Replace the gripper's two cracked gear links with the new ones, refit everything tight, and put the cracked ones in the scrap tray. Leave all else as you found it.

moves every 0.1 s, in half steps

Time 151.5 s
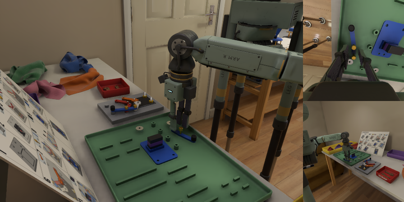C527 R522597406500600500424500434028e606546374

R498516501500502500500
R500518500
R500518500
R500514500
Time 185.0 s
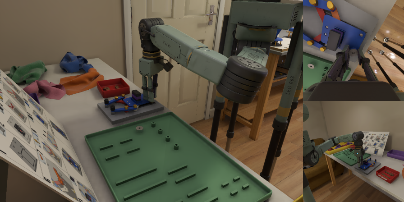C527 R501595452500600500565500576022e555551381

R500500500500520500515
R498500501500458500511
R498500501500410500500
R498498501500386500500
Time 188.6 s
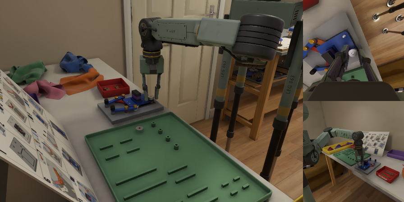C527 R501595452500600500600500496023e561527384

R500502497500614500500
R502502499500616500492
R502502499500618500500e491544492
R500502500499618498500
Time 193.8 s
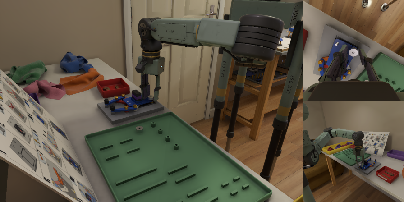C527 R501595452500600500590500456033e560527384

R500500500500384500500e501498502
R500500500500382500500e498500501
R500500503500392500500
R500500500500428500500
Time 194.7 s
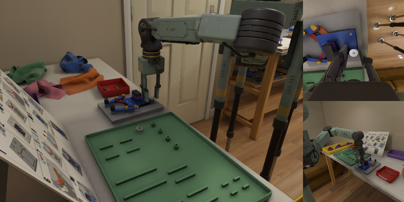C527 R501595452500600500593500538033e561524385

R500500500500546500485
R500500500500592500500e492540488
R500500500500614500500
R500500500500616500500
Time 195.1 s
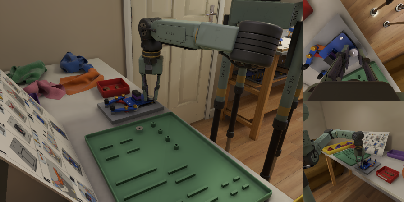C527 R501595452500600500597500477023e560530383

R500500500500620500500
R500500500500618500500
R499500498500618500492e490538495
R499500498500616500500
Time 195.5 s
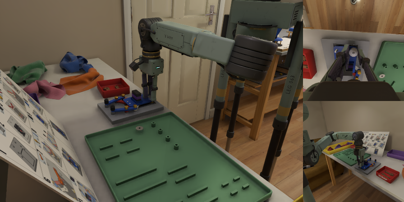C527 R501595452500600500547500412023e558538382

R499500498500616500500
R499500498500616500500
R499500498500616500500e490536498
R499500498500616500500
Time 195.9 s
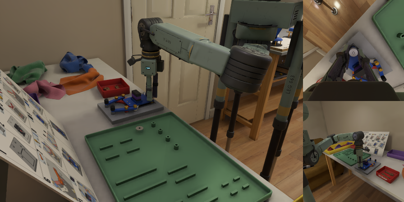C527 R501595452500600500467500406022e556544382

R500500497500618500500
R502500499500616500500e504492499
R500500500500616500500
R500500500498616501500
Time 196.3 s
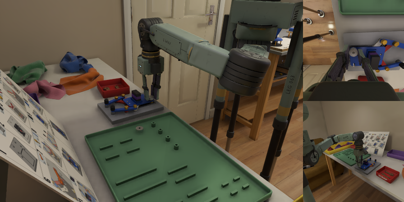C527 R501595452500600500408500461022e556546382

R500500500500616500500e500498500
R500500500500618500500e503486500
R500500500500618500500
R500500500500616500500
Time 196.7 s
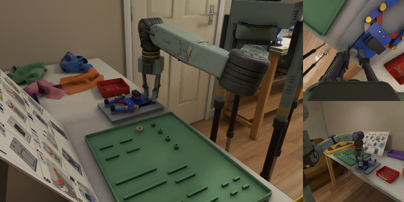C527 R501595452500600500410500543022e556546382

R500500500500616500500e501490502
R498500501500616500500
R500500500501618502500
R500500500501616502500e500508500
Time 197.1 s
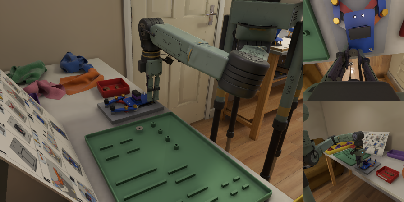C527 R501595452500600500471500596022e556548382

R500500500500616500500e504484499
R500502500500618500500
R500502500500614500500
R501500502500606500500
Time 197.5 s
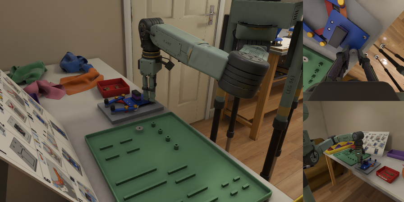C527 R501595452500600500551500586022e556548382

R501500502500572500500
R501500502500520500515
R500500500500458500510
R500500500500410500500
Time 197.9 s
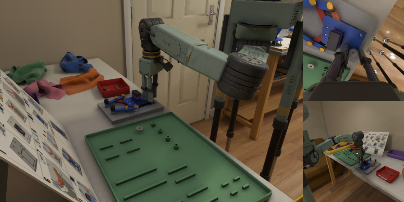C527 R501595452500600500551500586032e555549382

R499500498500388500500
R499500498500384500500
R499500498500382500500
R500500500501382502500
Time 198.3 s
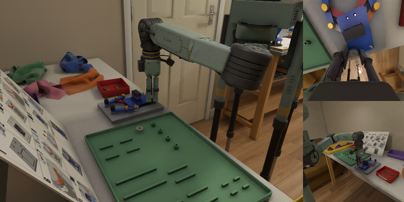C527 R501595452500600500471500596032e556543382

R500500500501384502500
R500500500500382500500
R500500500500386500500
R500500500500384500500
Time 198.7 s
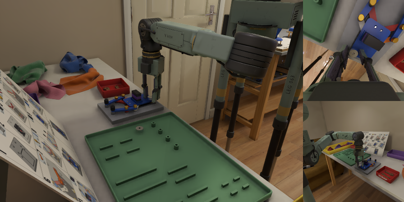C527 R501595452500600500409500542032e558536382

R500500500500386500500
R500500500500386500500
R502500499500382500500
R502498499501382502500e510482502
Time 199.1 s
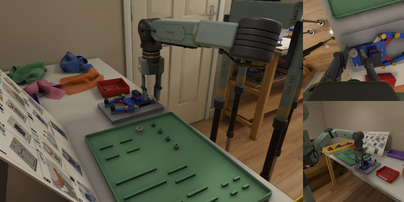C527 R501595452500600499408500461032e560528384

R502500499501382502500e506496500
R500500500500384500500e503496500
R499500498500384500500e499504498
R499500498500384500500
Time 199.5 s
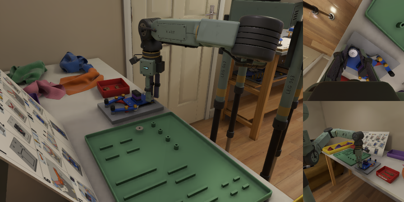C527 R501595452500600500467500405032e560528384

R500500497500382500500e502500499
R502500499500386500500e502504499
R500500500500382500500e502502499
R502500499500386500500e500504500
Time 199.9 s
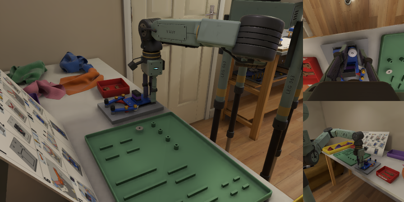C527 R501595452500600500548500412032e561527384

R501498502500384500500e501494502
R501500502500384500500e499506498
R502500499500384500500e500500500
R502500499500384500500
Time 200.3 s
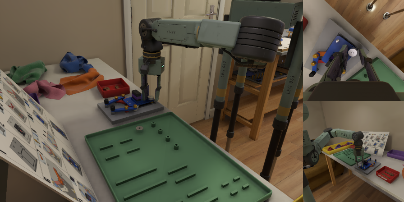C527 R501595452500600500597500477032e561528384

R500500500500384500500
R498500501500392500500
R497500500500430500500
hold
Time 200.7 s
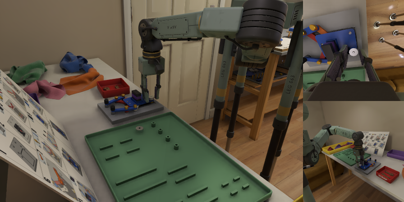C527 R501595452500600500593500538032e562520387

hold
R500500500500500500500
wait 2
R501500502500546500482e496526490
R501500502500592500500
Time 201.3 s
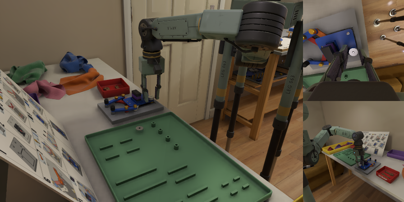C527 R501595452500600500598500518031e562521386

R500500500502614499500
R499500498500614500500
R503500500500614500500
R503500500500614500500e492540491
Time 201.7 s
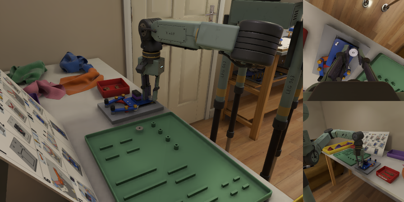C527 R501595452500600500580500440022e560530383

R504500499500614500500
R504500499500614500490
R504500499499614498500
R506500498499614498500e490540495
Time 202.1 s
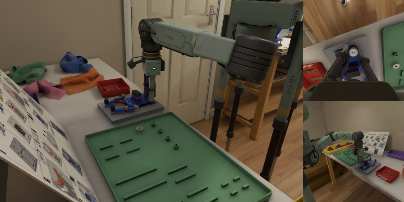C527 R501595452499600500511500401022e559537382

R505500496499612498500
R505500496499612498500
R505500496499614498500
R503500495499610498500
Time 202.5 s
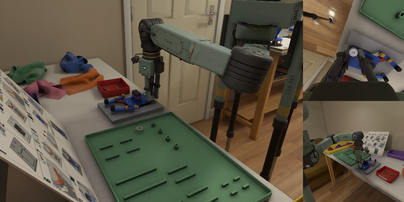C527 R501595452499600501435500424022e557545381

R503500495497594500500
R503500495497576500500
R503500495497568500500e501492502
R502500493497566500500e506478500
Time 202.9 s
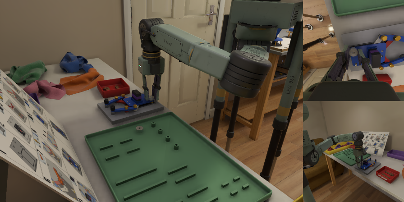C527 R501595452499600501404500471022e556547381

R502500493497566500500
R502500493497564500500
R500500494497564500500
R500500494497564500500
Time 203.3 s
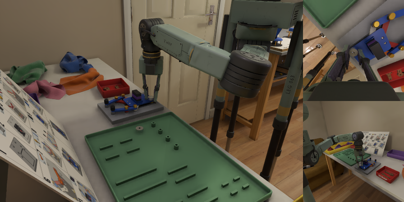C527 R501595452500600501401499517022e556547381

R500500494497564500500
R500502494497562500500e503476503
R500500500500500500500e500498500
Re497512500
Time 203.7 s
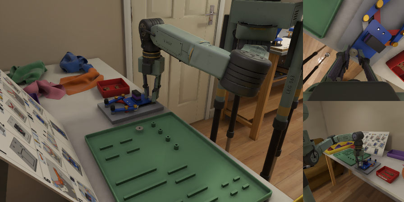C527 R501595452500600501406499535022e556547381

hold
hold
hold
R502500499500502500500
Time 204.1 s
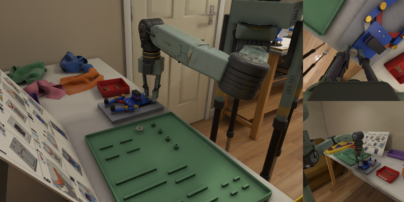C527 R501595452500600501406499534022e556549381

R502500499500520500500
R500500500500540500500
R500500500500554500500e504484499
R500500500500554500500e507472499
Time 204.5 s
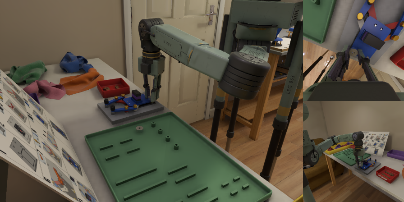C527 R501595452500600501419499558022e556548381

R500500500500536500500
hold
R500500500501506502500
hold
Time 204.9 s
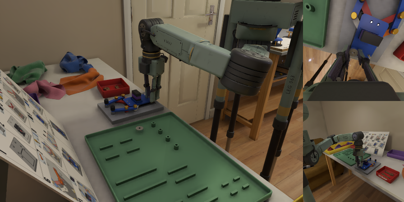C527 R501595452500600501425499566022e557546381

hold
R500500500500502500514
R500500500500502500511
hold
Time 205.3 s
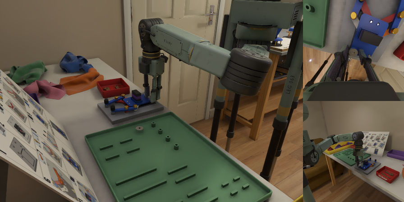C527 R501595452500600501426499567033e557546381

hold
R500498500
R498492501
R499482498500498500500
